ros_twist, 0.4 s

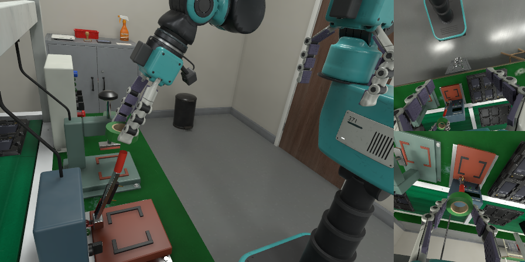R 774 -93 260, 46 0 -89, 0 100 0, 59. L 453 76 374, 0 0 -100, 0 100 0, 116. Camera 857 350 468, -44 -80 -42, -90 43 12

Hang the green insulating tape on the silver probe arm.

right_twist: {linear: {x: 0.003, y: 0.002, z: 0.002}, angular: {x: 0.00, y: 0.00, z: 0.00}}
right_gripper: {position: 0.048}
left_twist: {linear: {x: 0.000, y: 0.001, z: 0.000}, angular: {x: 0.00, y: 0.00, z: 0.00}}
left_gripper: {position: 0.116}
